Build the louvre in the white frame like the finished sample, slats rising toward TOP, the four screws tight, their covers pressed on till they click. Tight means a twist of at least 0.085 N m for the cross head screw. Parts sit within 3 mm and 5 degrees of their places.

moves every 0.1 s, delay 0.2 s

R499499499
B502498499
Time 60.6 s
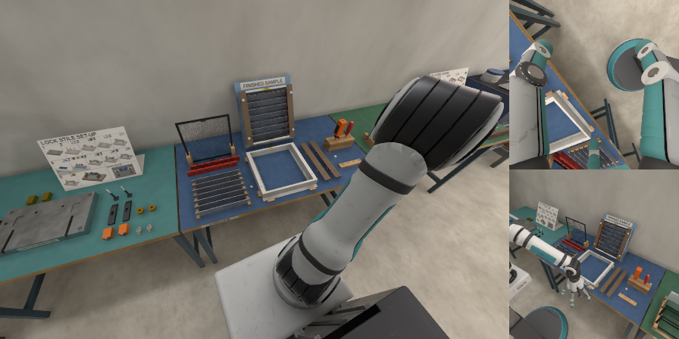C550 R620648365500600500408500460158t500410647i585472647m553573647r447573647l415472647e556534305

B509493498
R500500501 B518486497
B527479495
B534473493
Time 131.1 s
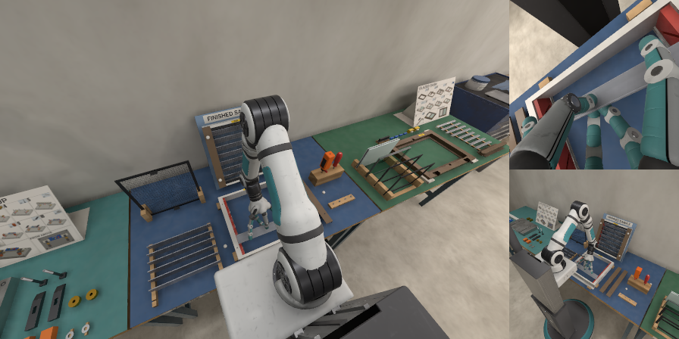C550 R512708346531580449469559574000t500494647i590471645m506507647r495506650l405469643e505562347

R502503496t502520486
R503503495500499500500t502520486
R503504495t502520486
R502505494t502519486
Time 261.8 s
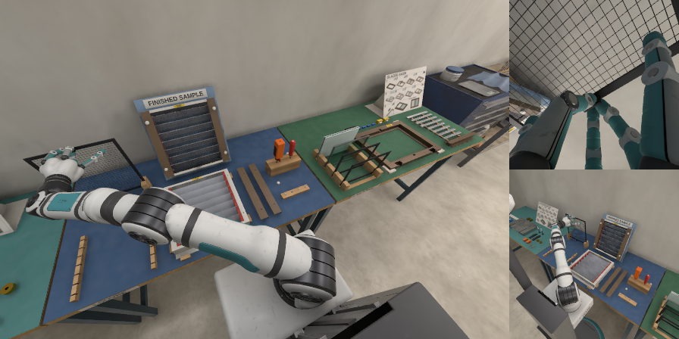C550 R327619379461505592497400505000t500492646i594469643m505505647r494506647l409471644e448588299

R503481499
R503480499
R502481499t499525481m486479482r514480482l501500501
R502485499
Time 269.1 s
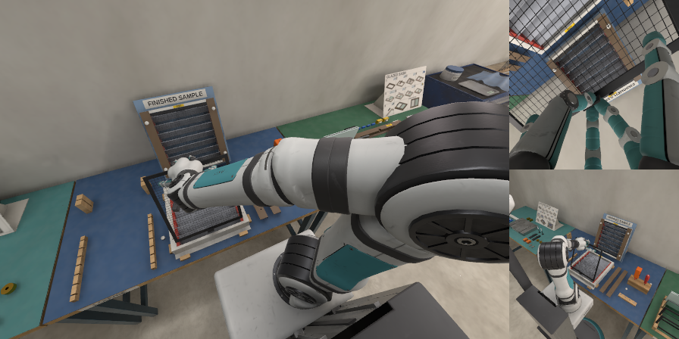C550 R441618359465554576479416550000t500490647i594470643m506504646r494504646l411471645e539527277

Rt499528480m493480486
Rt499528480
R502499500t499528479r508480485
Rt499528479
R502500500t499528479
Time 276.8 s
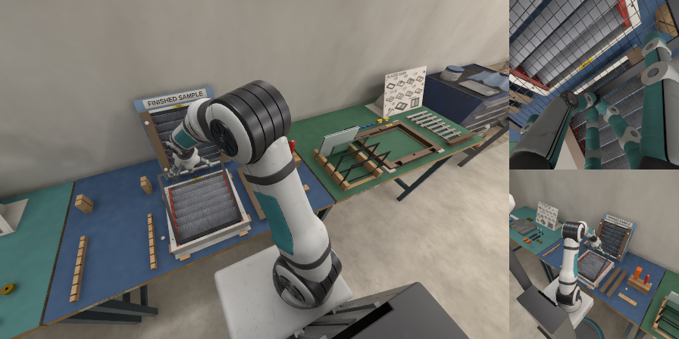C550 R425656395480591537466458584000t500491647i594470643m506504647r494504646l411471645e498539313

R498517509493500497500t498529477
R499517508493500498500t498529477
R499518507493500498500t498529477
R498519507493500497500t498529477
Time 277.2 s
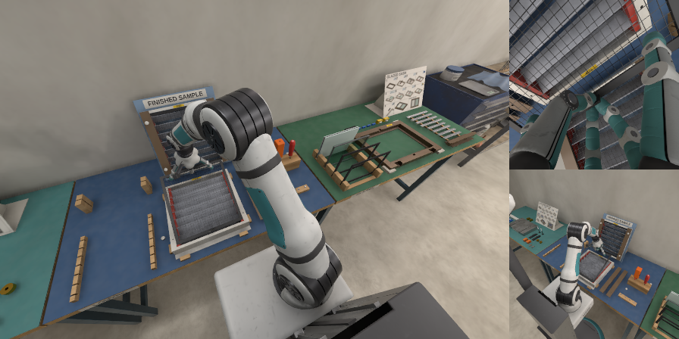C550 R424664399485595527464469588000t500491647i594470643m506504647r494504646l411471645e492545320

R498519506493500497500t498529477
R499520506493500497500t498529477
R500517506494500498500t498529477
R500513504496500498500t498529477
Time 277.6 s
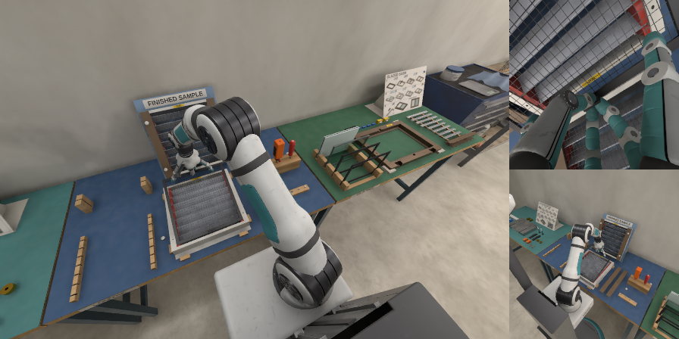C550 R423673401489598516463481591000t500491647i594470643m506504647r494504646l411471645e487553328

R500507502497500499500t498529477
R501503500t498529477
Rt498529477
Rt498529477
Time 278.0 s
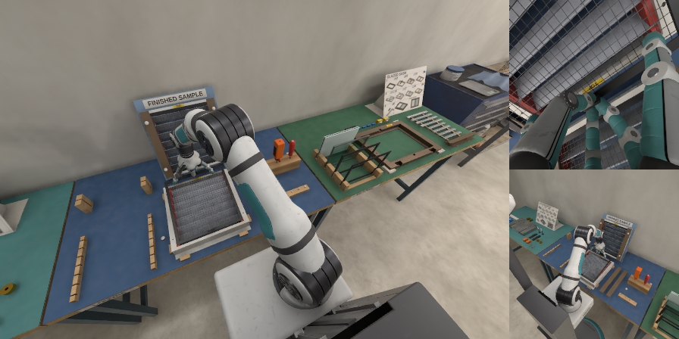C550 R422679403491599510463487592000t500491647i594470643m506504647r494504646l411471645e484560332

Rt498529477
Rt498529477
Rt498529477
Rt498529477
Rt498529477
Rt498529477
Rt498529477
R501498499t498529477
Rt498529477
R501498499t498529477
Rt498529477
Rt498529477
Rt498529477
R501501499499500499500t498529477
R501504499498500499500t498529477
R501508499497500499500t498529477
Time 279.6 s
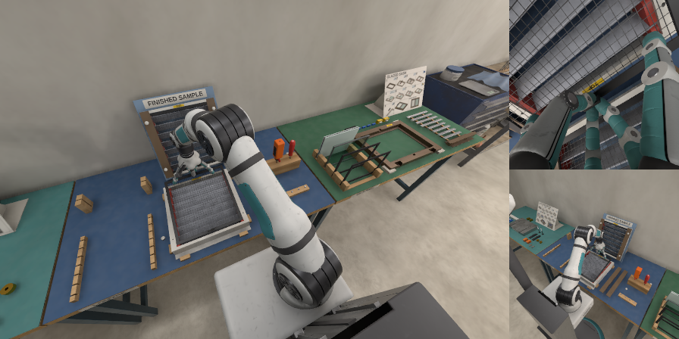C550 R422678403491599510463487592000t500491647i594470643m506504647r494504646l411471645e484560333

R501510500497500499500t498529477
R501510500497500499500t498529477
R502510500496500499500t498529477
R502508500497500499500t498529477
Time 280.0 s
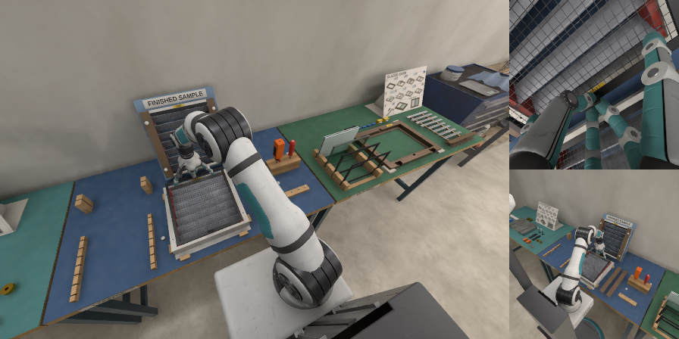C550 R422682403493600506462491592000t500491647i594470643m506504647r494504646l411471645e483563334

R502507500497500499500t498529477
R501505500497500499500t498529477
R501506500497500499500t498529477
R501505501t498529477
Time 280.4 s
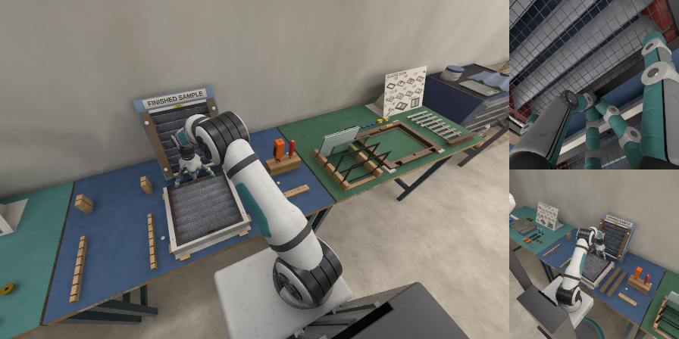C550 R422686403495600502462497593000t500491647i594470643m506504647r494504646l411471645e481567337

R502503500499500499500t498529477
Rt498529477
R501499500t498529477
Rt498529477
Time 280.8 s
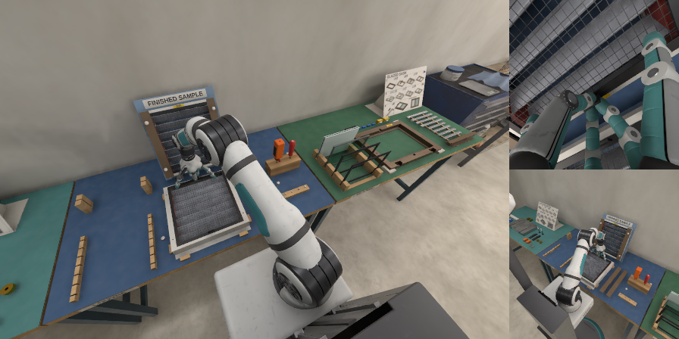C550 R422689403497600498462500593000t500491647i594470643m506504647r494504646l411471645e480570339

Rt498529477
Rt498529477
Rt498529477
Rt498529477
Rt498529477
Rt498529477
R501499499t498529477
R501500499t498529477
R502501499499500500500t498529477
R502501500t498529477
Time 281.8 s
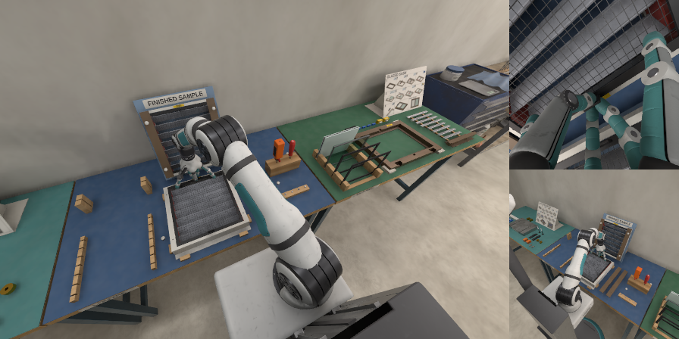C550 R422689403497600498462500593000t500491647i594470643m506504647r494504646l411471645e480571339

R502501500499500500500t498529477
R501502500t498529477
R501502499499500499500t498529477
R501502499t498529477
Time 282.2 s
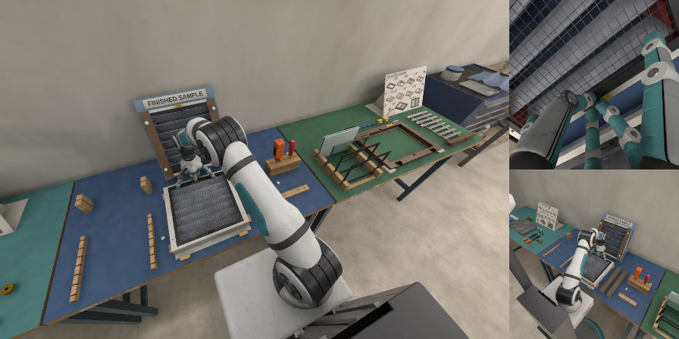C550 R422690403497600497462502593000t500491647i594470643m506504647r494504646l411471645e480572339

R501501500499500500500t498529477
Rt498529477
Rt498529477
Rt498529477
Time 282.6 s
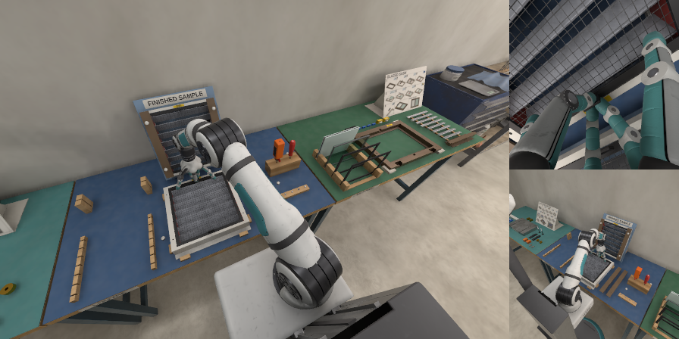C550 R422691403498600495462504593000t500491647i594470643m506504647r494504646l411471645e480573340

Rt498529477
Rt498529477
Rt498529477
Rt498529477
R501499499t499523484m494487492r506487491
Rt500508495m499495497r501495497
Rt500499500m501500500r499500500
Rm501500500r499500500
Rm501500500
Rt500500499m501500499r500500499
Rt500498499m502502499r498502499
Rt500494499i506498496m505507499r496506499l492498496
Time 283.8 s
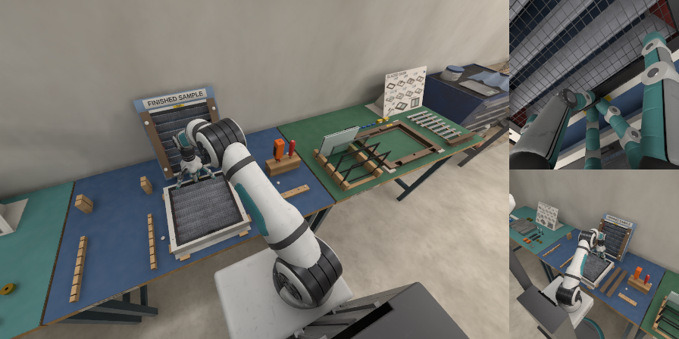C550 R422691403498600495462504593005t500488647i594470643m507506648r492506647l411471645e479574340

Rt500490499i510497493m506511499r495510499l487496492
Rt500494500i514496490m504509500r497508501l484495490
Rt500498500i513496490m501505500r499505501l487496491
Ri510497492r500501501l490497492
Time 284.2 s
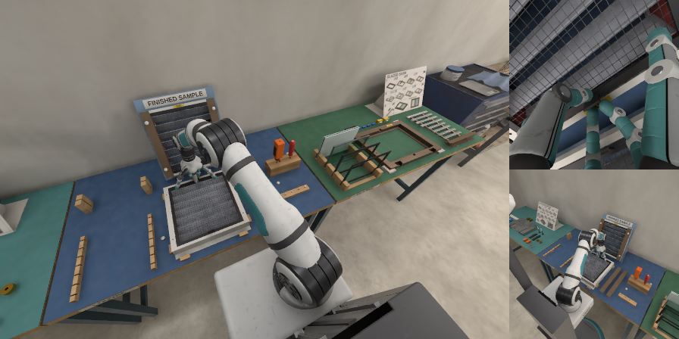C550 R422691403498600495462504593019t500481646i600468639m511513646r489512645l403468641e479574340

Rl492497493
Ri503499497
hold
hold
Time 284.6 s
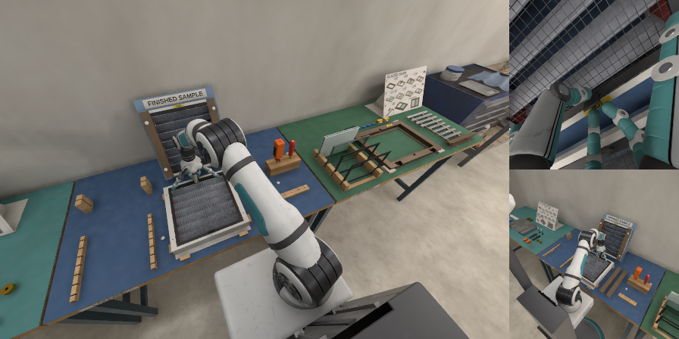C550 R422691403498600495462504593023t500481646i612464630m512516646r489515647l390464631e479574340

R501495500t500496500i503499497m502503500r498504500l499500499
R502491499t500492500m504506500r495507500
R502486499t500489500m506509500r494509500
R503483499t500489500i502499498m507510500r493510500
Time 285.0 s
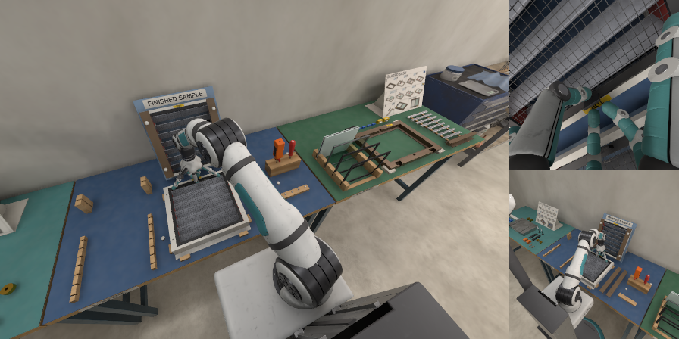C550 R422690403498600495462504593025t500479646i611464631m512517646r488516646l388463629e480573340

R505484498500502500500t500491500r494508500
R509486497500505500500
R515488496500509499500
R521491495501514499500m501502500
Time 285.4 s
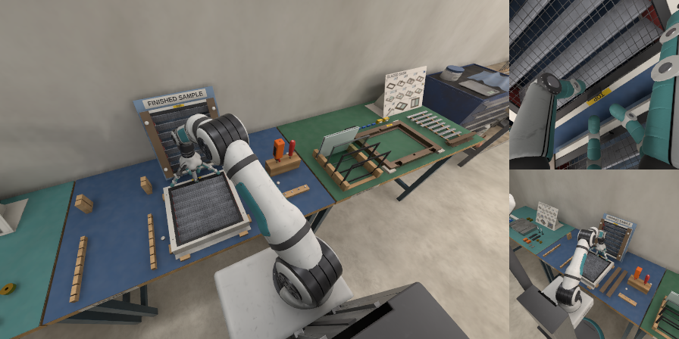C550 R423684402498600496464503593050t500466646i613464629m519526646r481526646l388463629e481569339

R525492494501516499500
R526492493501517499500
R526493493501518499500
R527494493501518499500
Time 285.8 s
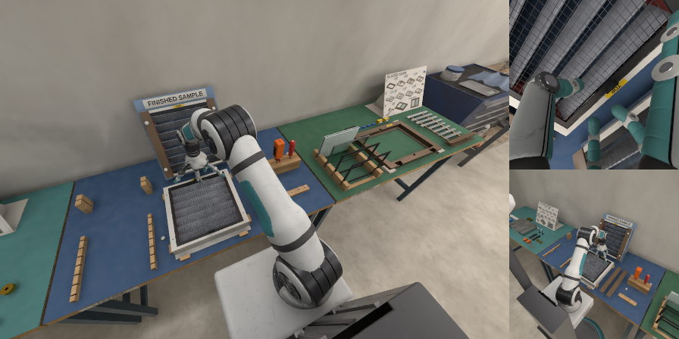C550 R432681401498600497484503599054t500465646i613463629m520528646r479528646l388463629e486562336

R527493493501517499500
R527492493501517499500
R527494493500517499500
R527496494500518499500
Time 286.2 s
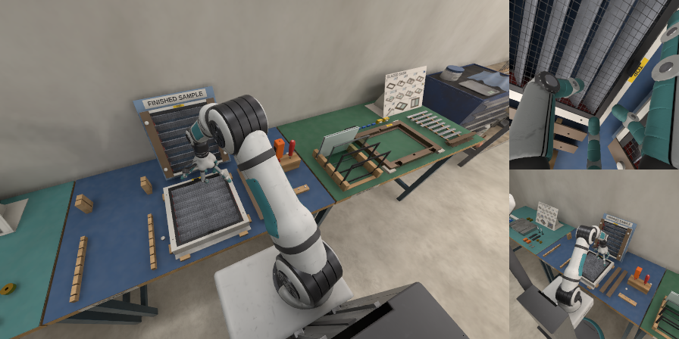C550 R443678398499600499511501599054t500465646i613463629m521529646r479528646l388463629e491555333

R528499495500518500500
R529501495500517500500
R530503495500517500500
R530503495500517500500
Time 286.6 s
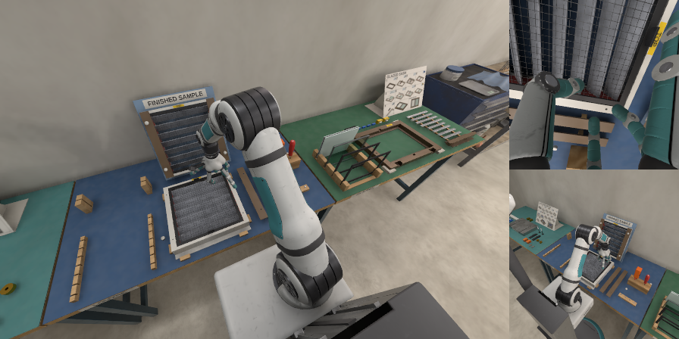C550 R454677396499600500536501593054t500465646i613463629m521529646r479528646l388463629e497549331

R532504495499518500500
R532504496499518500500
R531505495499517501500
R530505495500517501500
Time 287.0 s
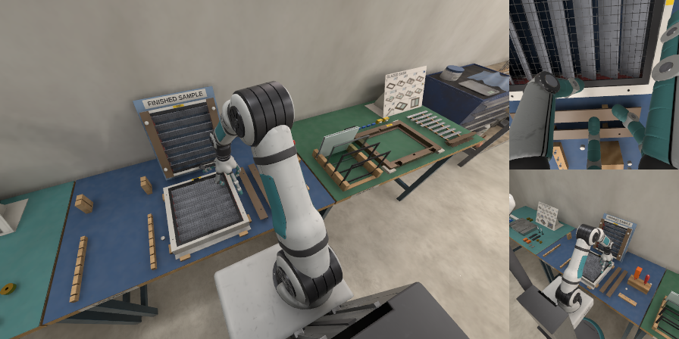C550 R467679394499600499560501580054t500465646i613463629m521529646r479528646l388463629e503546330

R530504494500518500500
R531503494499517500500
R531504495499517500500
R530505495500517500500
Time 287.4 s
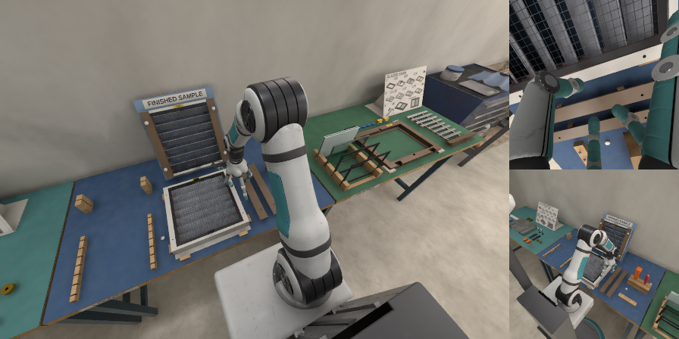C550 R480682392498600499578503562054t500465646i613463629m521529646r479528646l388463629e508544329

R526507495500514500500
R522510496500510500500
R515515497500506500500
R510518498500503500500
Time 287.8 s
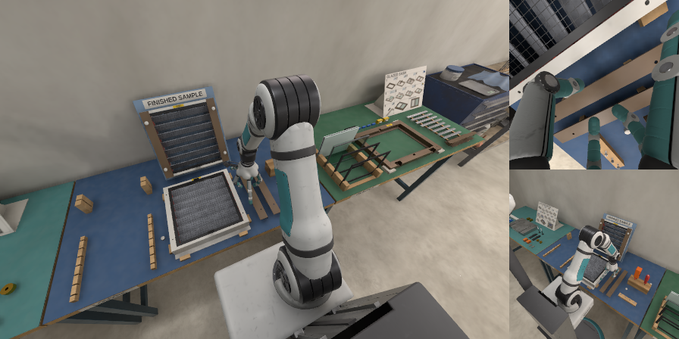C550 R491685390497600499590503543054t500465646i613463629m521529646r479528646l387463629e513543329

R507516500
R505511500
R503505499
hold
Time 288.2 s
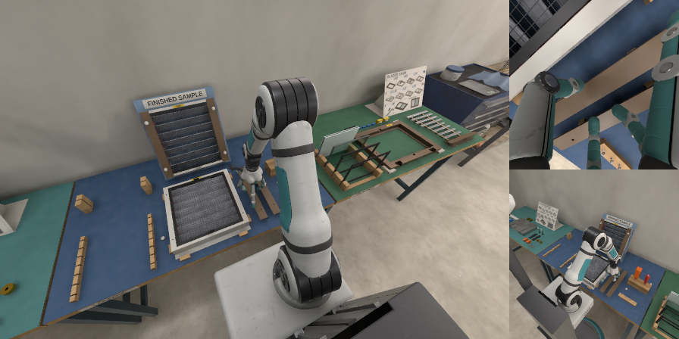C550 R495692390497600499592503539054t500465646i613463629m521529646r479528646l387463629e514545333

hold
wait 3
R500502500
R500505500
R499509499
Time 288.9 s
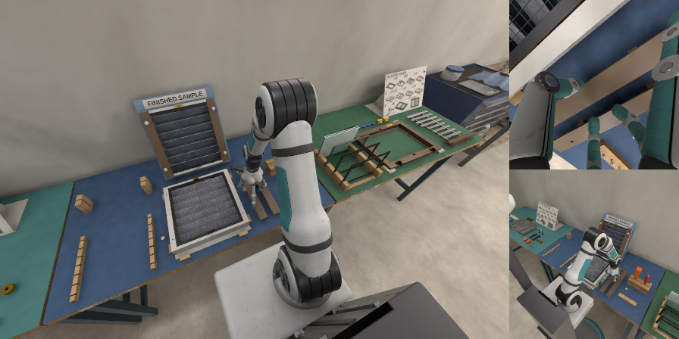C550 R495693390497600499592503539054t500465646i613463629m521529646r479528646l387463629e514546334

R499511498499500500500
R500511498
R501510499
R501508500
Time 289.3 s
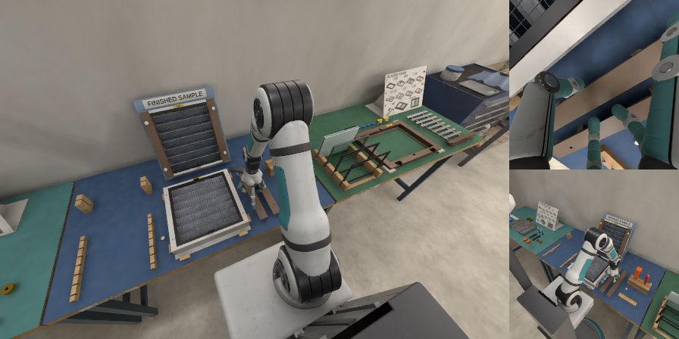C550 R495696389497600498592503539054t500465646i613463629m521529646r479528646l387463629e513548337

R501507500
R501505500
R501503500
R501501499
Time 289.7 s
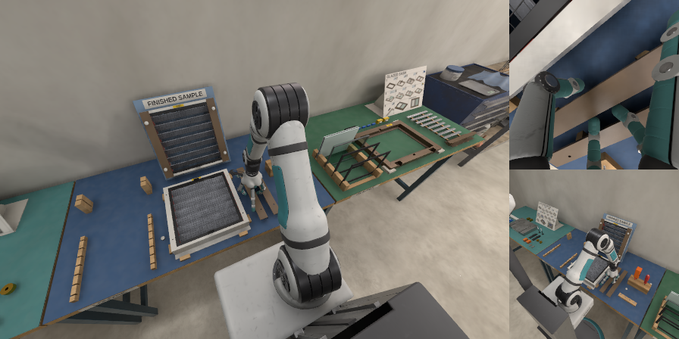C550 R495700389497600498592504539054t500465646i613463629m521529646r479528646l387463629e512551339

hold
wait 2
Rt500503500m499498500r502498500
Rt500506500m497495500r504495500
Rt500509500m495492500r506492500
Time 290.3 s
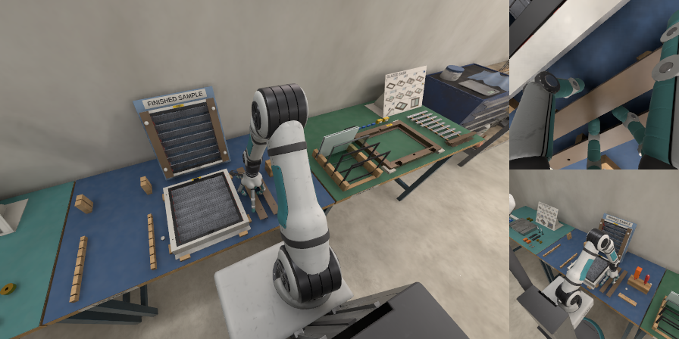C550 R495701389497600498592504539054t500465646i613463629m521529646r479528646l387463629e512552340

Rt500501500m500499500r501499500
Rt500503499i498500501m499498499r502497499l501500502
Rt500506496i495501504m497496497r503495496l503501503
Rt500509496i493502506m495494497r504493496l506502505
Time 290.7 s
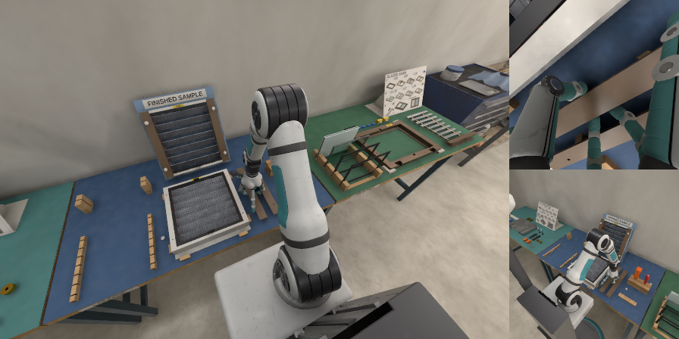C550 R495701389497600498592504539044t500470647i613463629m518525646r483524647l387463629e512552340

Ri493502505l506502505
Rt500509497i496502503m496494498r504493498l506502505
Ri497501502m497494498l506502505
Rl506502504
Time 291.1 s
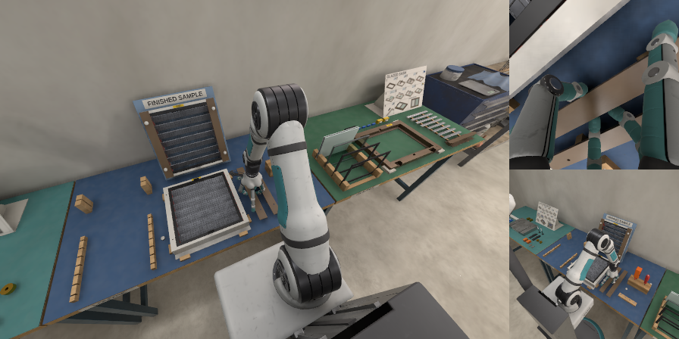C550 R495702389497600498592504539040t500472645i602467639m516524645r484523645l393465634e512552340

Rm497493498r504493497l506502504
Rl506502504
R501498500t500508497i503499498r504492497l507502504
R501495500
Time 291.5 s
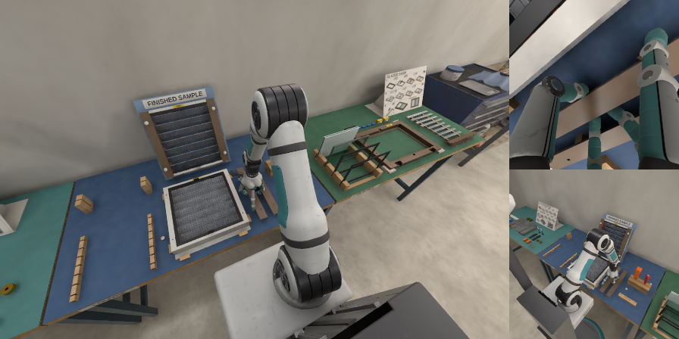C550 R495702389497600498592503539039t500474645i597468642m516523645r485523646l400467639e512552340

R500492500t500507497m497493497l507502504
R500489499
R499486499m497492496r504492496l505502503
R497484499
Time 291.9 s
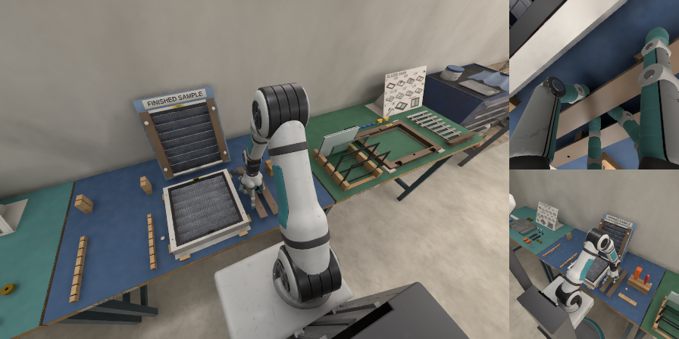C550 R495700389497600498592503539037t500476645i598468641m516523646r485523646l407470643e512551339

R495482498t500505498m497492497
R494481497t500503499m496494498r503493497
R490482496500500501500
R486485494499500502500r504493497
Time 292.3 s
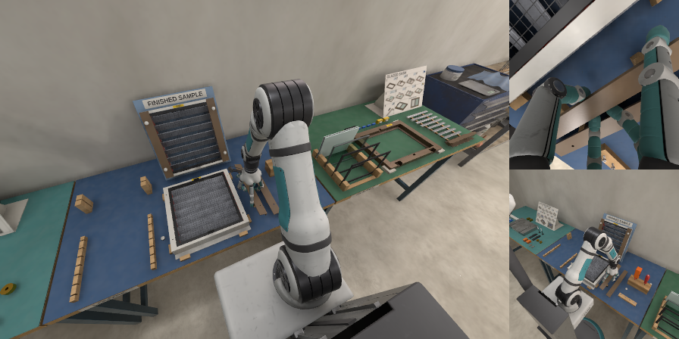C550 R493693389497600498592503539032t500478644i598467641m515520645r486520645l409470644e513547335

R481490492499500503500t500504499
R478495490499500503500m496494497
R476498489499500503500
R477498489499500504500m496494497r504493497
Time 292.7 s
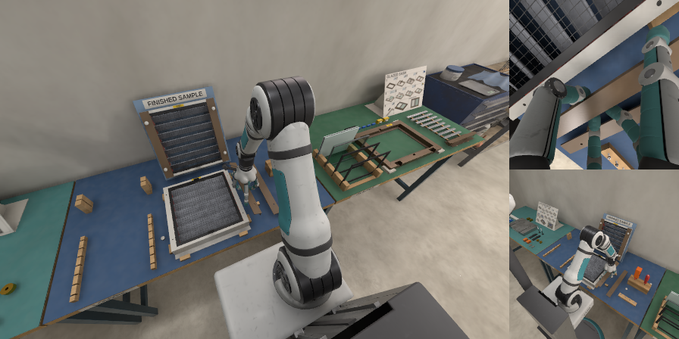C550 R486688387494600497592506539031t500479644i598467641m514520645r486520645l409469644e512544331

R480499491499499504500t500504499
R486501493m496494497
R491502495499500501500
R496502497r504493497
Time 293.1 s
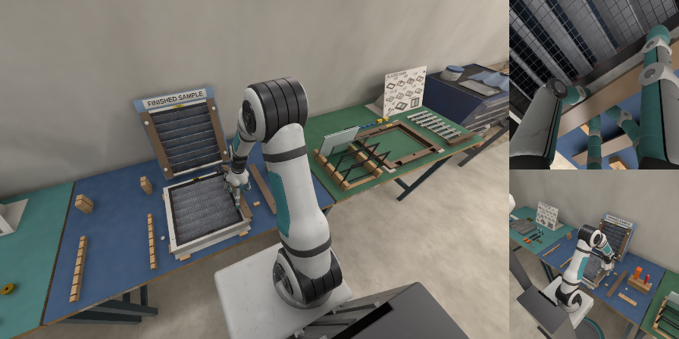C550 R476688383490599496591511540030t500479644i598466641m514520645r487520645l409469644e508544330

R499502499
Rm496494497
hold
hold
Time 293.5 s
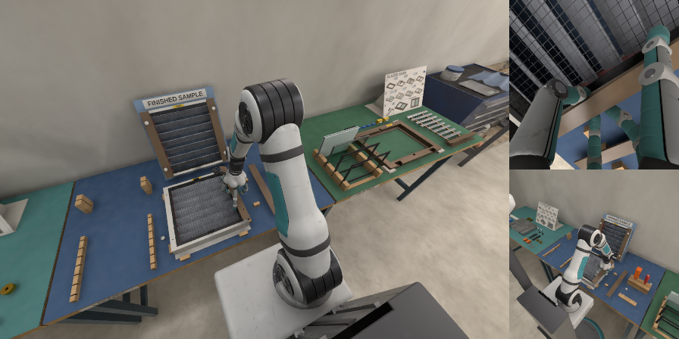C550 R474690382490599495591512539029t500479645i598466641m513520645r487519645l409469644e507545330

hold
Rt500503499
Rt500502499
Rr504494497
Rm497495498
R502499500500500501500r503494497
R503499500500500502500
R504501500500501504500t500502499
R505502501499501505500m498495497
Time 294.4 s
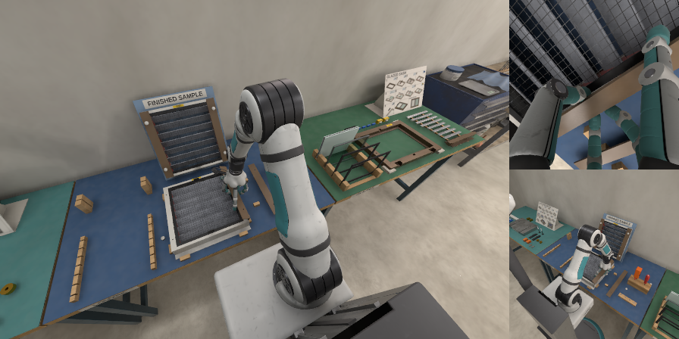C550 R475690382489599495591512539029t500479645i598466641m513520645r487519646l410469644e507545330

R506502502499501506500t500501499
R506502502499501506500
R506502502499501505500t500502499
R505501501499500504500t500504499m497494498
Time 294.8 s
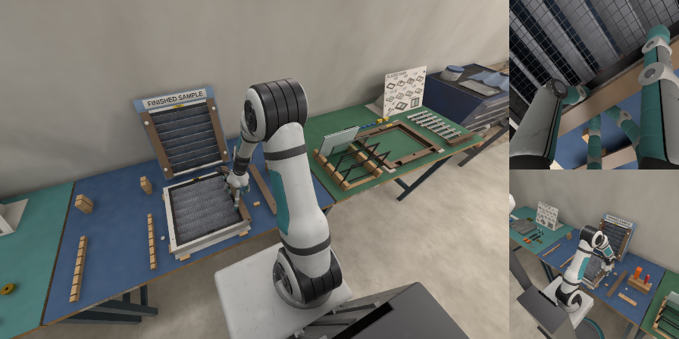C550 R476691382481598494590520538029t500479645i599466641m513519645r487519645l410469644e509546332

R504501501r503494497
R502499500500500501500t500505498m496493497r504493497
hold
Rt500502499m497494497r503493497
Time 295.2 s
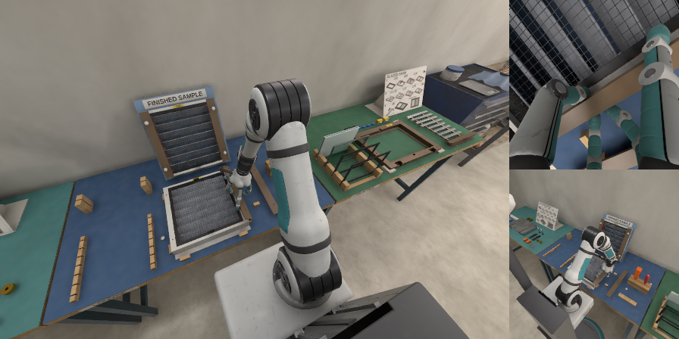C550 R477692383477597493590524537028t500479645i599466640m513519645r487519645l410469644e511546334

Rt500501500m498495498r502495498
R501500499t500499500m499496498r501496498
R501503499500501500500t500499501r501497499l500502500
R501504499i503501498m499497499r500497499l498501499
R500504499r501496498l497500498
